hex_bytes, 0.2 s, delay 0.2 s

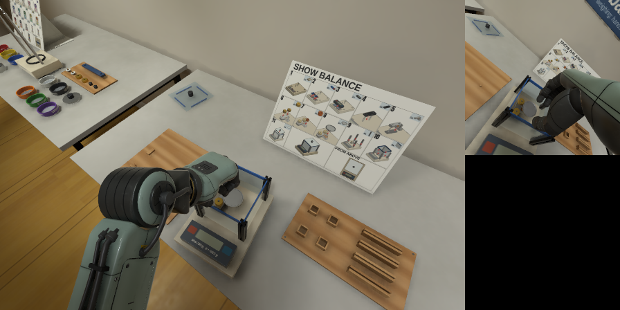R -54 467 249, 8 100 4, 55 -7 83, 34, tips 19 30 149, 31 83 150, 8 83 150, -13 48 79. Base. Camera 661, -2 79 61, 100 3 0

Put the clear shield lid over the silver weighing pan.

9049137E182E81E7B69E0800800800800800800800800800800800800800800800
